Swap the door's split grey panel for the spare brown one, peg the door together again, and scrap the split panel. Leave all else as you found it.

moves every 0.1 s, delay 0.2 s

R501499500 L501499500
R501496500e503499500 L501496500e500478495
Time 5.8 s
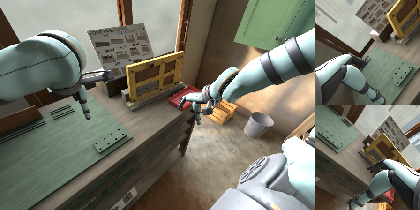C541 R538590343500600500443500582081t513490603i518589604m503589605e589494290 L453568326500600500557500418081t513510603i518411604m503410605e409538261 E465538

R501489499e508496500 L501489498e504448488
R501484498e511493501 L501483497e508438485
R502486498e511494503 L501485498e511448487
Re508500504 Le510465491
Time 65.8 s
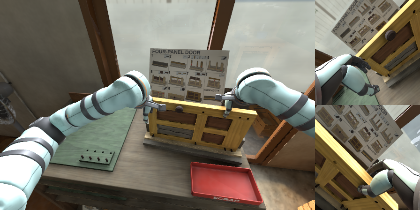C539 R569591352500600500525500597017t514522605i520551605m505551605e613565275 L494590346499600500486500401044t512488604i520432606m505433605e426576317 E514536

L526483527501504499500
L519491521501503499500
L510503513
L504513506
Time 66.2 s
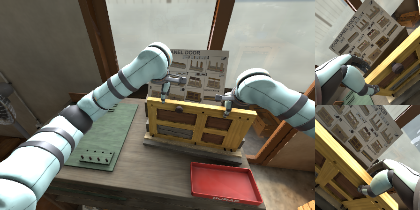C539 R569592352500600500525500597017t514522605i520551605m505551605e612565274 L511578362499600498477498403044t512488604i520432606m505433605e444571322 E514536

L500510502
hold
L499499499
hold
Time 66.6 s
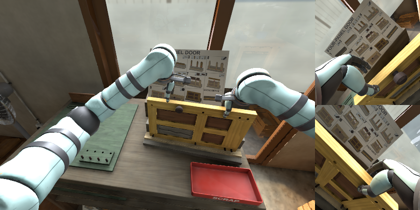C539 R569592352500600500525500597017t514522605i520551605m505551605e612565274 L515580365499600499476499403044t512488604i520432606m505433605e448573321 E514536

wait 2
L498499498
hold
Rt501518495i498491497 L498499499
hold
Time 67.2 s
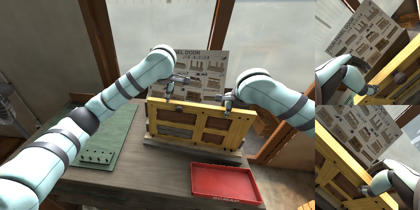C539 R569592352500600500525500597017t514522605i520551605m505551605e612565274 L515581366500600499476499403044t512488604i520432606m505433605e447573321 E514536

hold
hold
Rt503523492i498488496m499490496 L500509498501501500500t500495500i500505500m500505500
Rt503525491i498487496m499489495 L500519498e500517495
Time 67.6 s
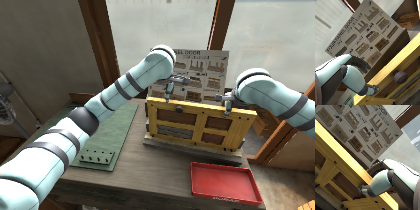C539 R569592352500600500525500597017t513522605i520551605m505552605e613565274 L514581366500600499476499403044t512488604i520432606m505433605e447573321 E514536

L499521498t500495500i500505499m500505500
Ri498487495 L499519498t500496500i500506499m500505500
L500512498t500497500i500505500m500504500
Lt500497500m500505500
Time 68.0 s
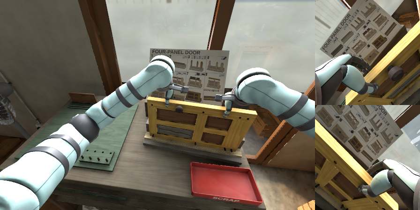C539 R569591352500600500525500597016t513523604i520551606m505552605e612565275 L514588366500600500475500403034t512484604i520437605m505437605e447578320 E514536

Lt500497500i500504500m500504500
Lt500497500i500505500m500504500
L499498499t500496500m500504500
Lt500496500i500504500m500504500
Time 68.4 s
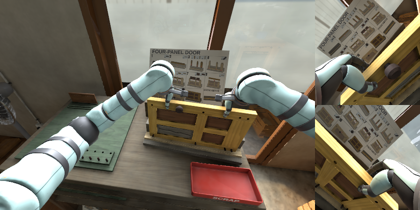C539 R569591352500600500525500597016t513522604i519551605m505552605e613565274 L515591365500600500475500403025t513481604i520442605m505443605e446580319 E514536

Lt500501500i500505500m500505500
Lt500499500i500501500m501500500
Lt501489497i499503498m500503498
R499497499 L499497499t502479494i498507497m500507496
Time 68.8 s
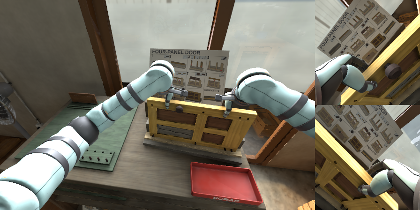C539 R569591352500600500525500597016t513522604i519551605m505552605e612565275 L514591366500600500475500403020t513480605i520448606m505448606e446580319 E514536

R499491499 L499491499t502475491i498510496m499510495
R500483498 L500484498t502477492i498511497
R500476498 L500476498i499512496m499511495
R499472497 L499472497
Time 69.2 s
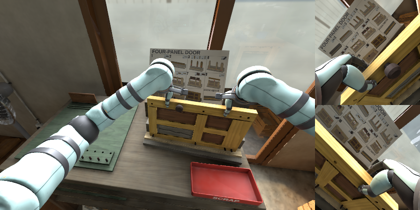C539 R569589352500600500525500597016t513523604i519551605m505552605e612564275 L514589365500600500475500403017t513476604i520447605m505447605e446580319 E514536

R497476491 L497476491
R496482484 L495482484
R493486475 L493486474
R491488468 L492489467
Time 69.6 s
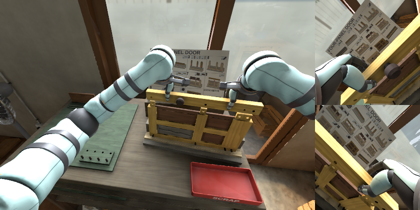C539 R569580350500600500525500597016t513523604i519551605m505552605e613558275 L514580364500600500475500403016t513477604i521448605m505447605e447574321 E514536

R492490469 L492491469
R494493476 L494492476
R497496487 L496495487e497496501
hold
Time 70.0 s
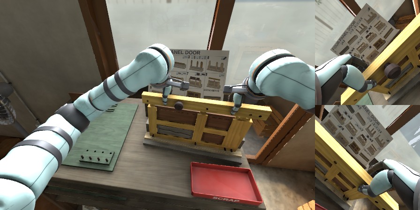C539 R566575337500600501525499597016t513523604i519551605m505552605e617553272 L511576351500600501475501403016t513477604i521448605m505447605e441570322 E514536

hold
Rt502525491
R499498498 L499498498 B500501500
B502508500
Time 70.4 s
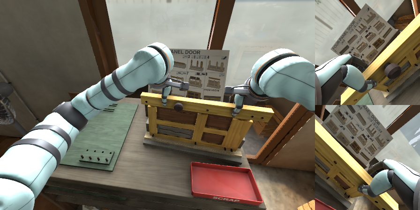C539 R565575335500600500525500597016t513523604i519551605m505552605e618551270 L510575349500600500475500403016t513477604i521448605m505447605e440568322 E514536

B505520500
B509534500
B512545500
B514554498
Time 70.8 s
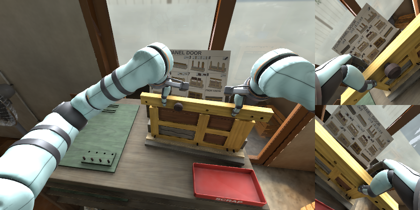C539 R564575336499600500525500597016t513523604i519551605m505552605e616551271 L509575350499600501475500403016t513477604i521448605m505448605e439569323 E514536

B514556500
B514554501
B512548501
B510537500
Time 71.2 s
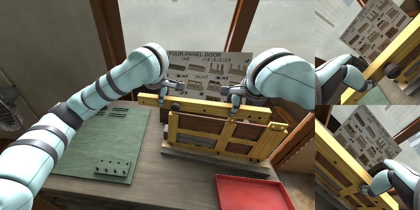C539 R563574334501600500525500597016t513523604i519551605m505552605e621550269 L508575348501600500475500403016t513477604i521448605m505447605e442568319 E514536

B507524500
B504511499
hold
hold
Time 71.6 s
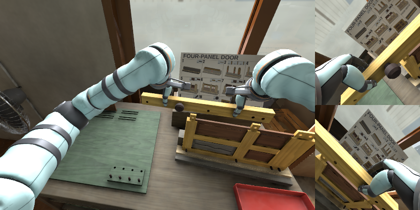C539 R565576334499600499525501597016t513523604i519551605m505552605e617551267 L510576348499600499475499403016t513477604i521448605m505448605e439568319 E514536

hold
hold
hold
hold
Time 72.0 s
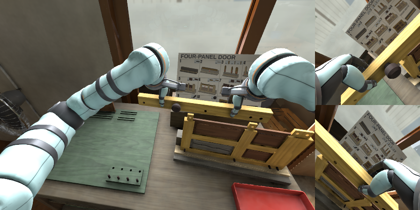C539 R562574334500600500525500597016t513523604i519551605m505552605e615550271 L508575348500600501475501403016t513477604i521448605m505448605e435568321 E514536

hold
hold
hold
R487504493 L487505492
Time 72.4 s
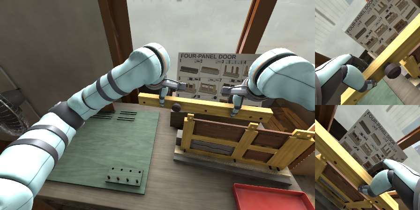C539 R562575334499600500525500597016t513523604i519551605m505552605e614550269 L507575348499600500475500403016t513477604i521448605m505448605e434568320 E514536

R479512491 L478513489500499500500
R468521488500499500500 L468521485
R459528485500498500500 L458527483500498500500e471525485
R453532487500498500500 L452533484499498500500e467535477
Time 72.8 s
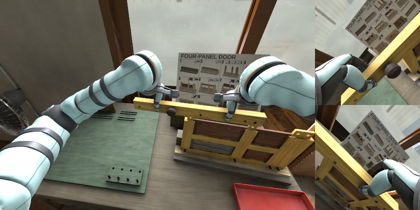C539 R557579332500600500525500597016t513523604i519551605m505552605e613551271 L502579345500600501476501403016t513477604i521448605m505448605e430570319 E514536

R450534491500498500500 L449536488499498500500e467539470
R450537498499498500500 L449538495499498500500e470541464
R452538504499498500500 L451539501499498500500e474539460
R452538508500498500500 L451539505500497501500e478534457
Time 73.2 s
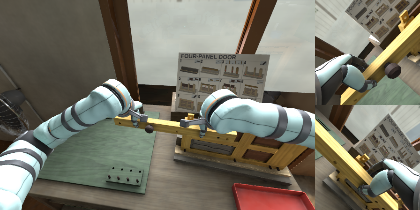C539 R537594328500600500521500598016t513523604i519551605m505552605e603557280 L482594339500600500478501402016t513477604i521448605m505448605e411584307 E514536

R452539510500498501500 L451539507e481528457
R452539510501498501500 L451540507500498501500
R453539510501498500500 L451540506500497500500
R453539511501498500500 L451539507t502477491m500510496
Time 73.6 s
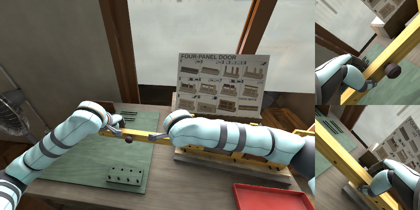C539 R519609331500600499519501598016t513523604i519551605m505552605e584569287 L463609342500600500481500402016t513477604i521448605m505448605e398599286 E514536

R455539511501498501500 L453539507501498501500
R462537509501498501500 L461538506501498501500
R472535506501498501500 L470535504
R484530503 L483530502500499500500
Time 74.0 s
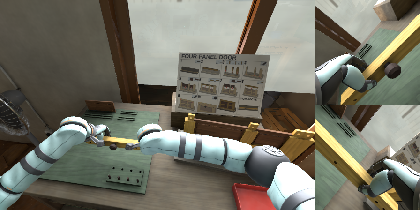C539 R499627337500600499516501599016t513523604i519551605m505552605e564579288 L443627345500600500484500401016t513476604i521448605m505447605e390603267 E514536

R494523501 L493523500
R499512500 L498512499
R500504500500500500500 L500503499
hold
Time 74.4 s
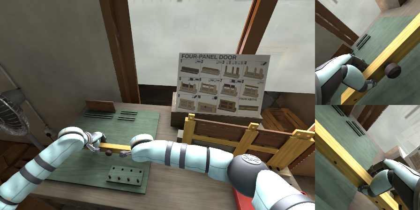C539 R491641339500600500514500599016t513523604i519551605m505552605e555585286 L435641346499600500486500401016t513476604i521448605m506447605e389606260 E514536

R500499499
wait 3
R499500499 L498500499
L498501500
hold
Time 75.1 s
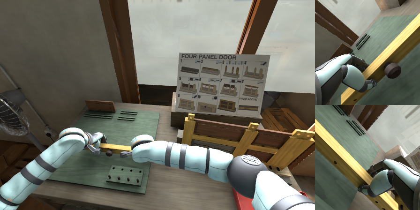C539 R491641339499600500514500599016t513523604i519551605m505552605e554585286 L435641347499600500486500401016t513476604i521448605m506447605e390606260 E514536

R499499500
hold
hold
R501506499 L500506499
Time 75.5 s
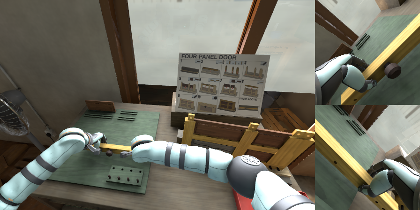C539 R491642339500600500514500599016t513523604i519551605m505552605e554586286 L435642347499600500486500401016t513476604i521448605m506447605e390606260 E514536

R502512500501500500500t501525491 L502512500
R501512500 L501512500
R500508499 L499508499501500500500
R499504499 L498504498
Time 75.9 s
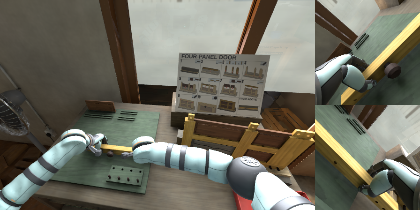C539 R491644340499600500514500599016t513523604i519551605m505552605e554587285 L436644347500600500486500401016t513476604i521448605m506447605e391607260 E514536

R499500499
hold
hold
R499500499t501519494i499491497m500492497 L499501500t501483495i498509497m499508497
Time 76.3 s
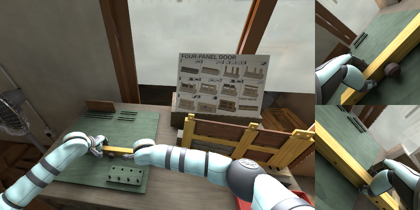C539 R492647340499600500514500599016t512523604i519551605m505552605e554588285 L436646347499600501486501401016t513476604i521447605m506447605e391608260 E514536

Rt500507498i500497499m500497499 Lt500494499i499503499m500503499
Rt500499500i500501500m500501500 Lt500501500i500499500m500499500
Rt500499500i500501500m500501500 Li500499500m500498500
Rt500499500i500502500m500502500 L498500499t500501500i500498500m500498500
R499498499t500498500i500502500m500502500 L498498499t500501500i500497500m500498500
R499489499t500495500i500507500m500506500 L498490499t500505500i500494500m500494500
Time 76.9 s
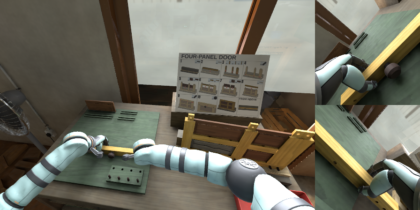C539 R492647340499600500514500599020t512520605i520553606m505553605e554588285 L436647347499600501486501401020t513479604i521446605m505446605e391608260 E514536

R499479499t500490500i500511500m500511500e509489506 L500479499t500511500i500489500m500489500e502499511
R501476497t500494500 L505469498t500509500i500490500m500489500
R504477496 L512463496
R510484492500501499500 L523462494500501500500i499497500
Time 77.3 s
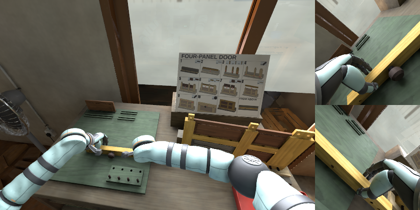C539 R492641340499600501514499599036t512514605i520562606m505562606e555586286 L436640347499600501486501401036t513486604i521437605m505437605e391607260 E514536

R516490489 L533463494499503499500
R521488489499502500500t501501500 L539463496
R525481491 L542462499500502500500
R530471491e538486501 L542461500500502500500
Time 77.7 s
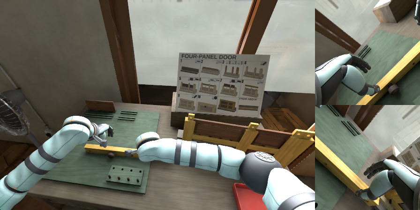C539 R498634336500600501515499599040t512512605i520565606m505565605e562584287 L448624345500600500484500401044t513489604i520433605m505432605e392604269 E514536

R535462490500502499500 L542460499499502499500
R539458489 L542460499499502499500
R540457488499502499500 L542461499500502500500
R540456488 L542461499500502500500
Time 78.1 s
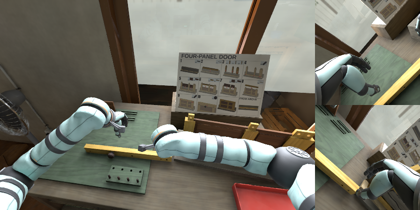C539 R512620332499600501518499598039t513513605i520565606m505565605e576579287 L468606345500600500481500402044t513489604i520433605m505432605e401599288 E514536

R540456488499502499500 L541461498500502499500e542467542
R540456489499502499500 L538462497500503499500e541467535
R541457491499502499500 L534466496e538468529
R543459498499502499500 L525474495500502499500e531475521
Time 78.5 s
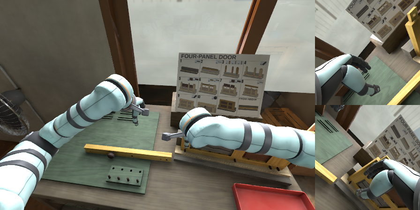C539 R528604328499600501519499598039t513513605i520565606m505565605e594567284 L484592345499600500479500402044t513489604i520433605m505432605e414585308 E514536

R543463507499502500500 L515482496e524485513
R539473520499502500500 L506491498
R534484529499502499500 L500497499
R524493527
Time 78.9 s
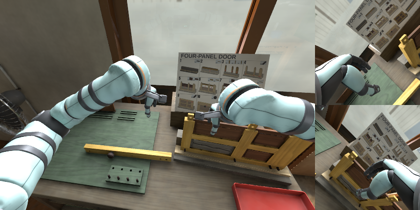C539 R550585329499600501522500597039t513513605i520565606m505565605e608555276 L497580343499600500476500403044t513489604i520433605m505432605e423573317 E514536

R514497519
R505499509501501500500
R500499501
hold
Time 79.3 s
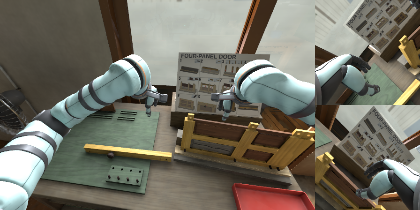C539 R560582339500600499524501597039t513513605i520565606m505565605e611556273 L497580343500600500476500403044t513489604i520433605m505432605e424573317 E514536

hold
hold
hold
R496499499
hold
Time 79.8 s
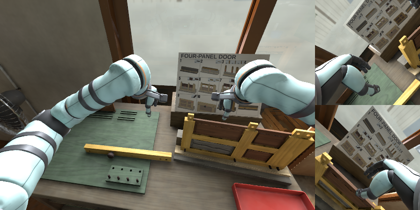C539 R560582340500600500524500597039t513513605i520565606m505565605e611556273 L497580343500600500476500403044t513489604i520433605m505432605e424573317 E514536

R496499499
hold
hold
hold
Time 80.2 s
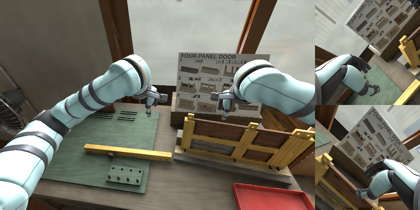C539 R560583340500600500524500597039t513513605i520565606m505565605e611556273 L497580343500600500476500403044t513489604i520433605m505432605e424573317 E514536

R499508498t500505500i500494500m500495500
R499519497
R499525497t500505500i500494500m500495500
R499528498t500504500i500494500m500495500
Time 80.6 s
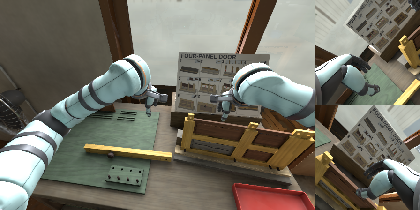C539 R560584340500600500524500597037t513514605i520564606m505564605e611557273 L497580343500600500476500403044t513489604i520433605m505432605e424573317 E514536

R498530498t500504500i500494500m500495500
R498530498t500504500i500494500m500494500
R498526498t499505500i500494500m500494500
R498520498t499505500i500494500m500494500
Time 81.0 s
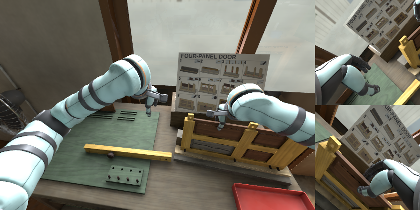C539 R560598339500600500524500597022t513521605i520555606m505557606e611565271 L497580343500600500476500403044t513489604i520433605m505432605e424573317 E514536

R498511498t500505500i500493500m500494500
Rt500505500i500493500m500494500
R498499499t500500499i500499499m500494500
Rt500505499i499495498m500498499
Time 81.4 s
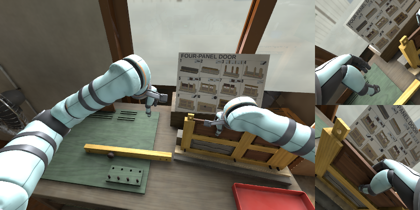C539 R560606339500600500524500597011t513525605i520549607m505549606e611571270 L497580343500600500476500403044t513489604i520433605m505432605e424573317 E514536

Rt501511497i499494498m500498498
R498498499t502517495i499492497m500496496
R498491498
R498481498
